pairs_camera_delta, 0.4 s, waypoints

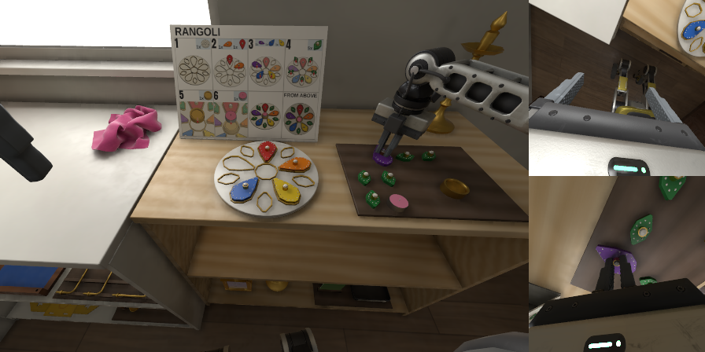R 321 -70 558, 0 69 72, 67 54 -51, 12. L -258 -2 170, 0 69 72, 98 -13 12, 110. Base. Head -10 46. Camera 385, 0 -69 -72

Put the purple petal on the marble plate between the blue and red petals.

R: position x=-1 y=-21 z=-22 rotation rx=+0.0 ry=+0.5 rz=+0.2 grip=-12 | L: position x=+0 y=+0 z=+0 | base forward=+0 left=+0 turn_left=+0.0 | head pan=+0.1 tilt=+0.0
